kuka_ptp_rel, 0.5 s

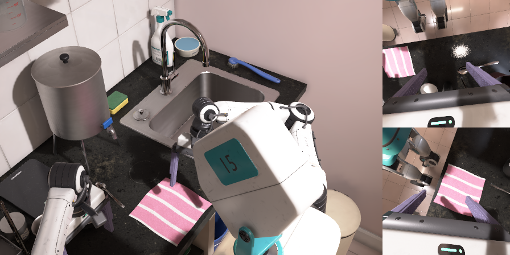R joints 82 65 -64 115 -70 95 -48, 377 -223 913, -7 33 -94, 98 20 0, 128. L joints 123 31 -96 91 -62 101 -119, 440 139 1027, 0 0 -100, 0 100 0, 128. Torso joints 248. Camera -92 471 1971, 41 -60 -69, -83 -55 -1

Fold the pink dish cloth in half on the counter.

R: PTP_REL {A1 16.02, A2 -10.78, A3 -18.19, A4 1.98, A5 -3.68, A6 -1.88, A7 19.26}
L: PTP_REL {A1 -0.01, A2 -0.04, A3 -0.12, A4 0.01, A5 0.00, A6 -0.11, A7 -0.02}
